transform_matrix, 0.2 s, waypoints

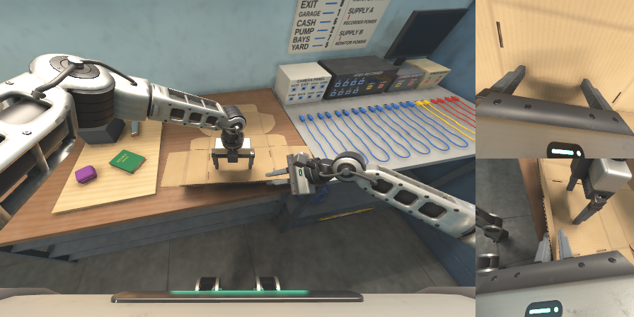R 380 -104 55, 23 72 -65, 92 6 40, 15. L 460 15 15, 1 0 -100, 0 -100 0, 110. Base. Head 0 52. Camera 114 0 497, 62 0 -79, 0 -100 0
right matrix: -0.326 0.916 0.234 0.380 0.687 0.059 0.724 -0.104 0.650 0.397 -0.649 0.055; gripper: 0.015
left matrix: 1.000 0.001 0.009 0.460 0.001 -1.000 0.000 0.015 0.009 0.000 -1.000 0.015; gripper: 0.110
base: 0.000 0.000 0.000
head: -0.002 0.906

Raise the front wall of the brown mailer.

right matrix: -0.220 0.967 0.129 0.390 0.693 0.062 0.719 -0.103 0.687 0.248 -0.683 0.057; gripper: 0.014
left matrix: 1.000 -0.006 0.001 0.457 -0.006 -1.000 0.000 0.014 0.001 0.000 -1.000 0.007
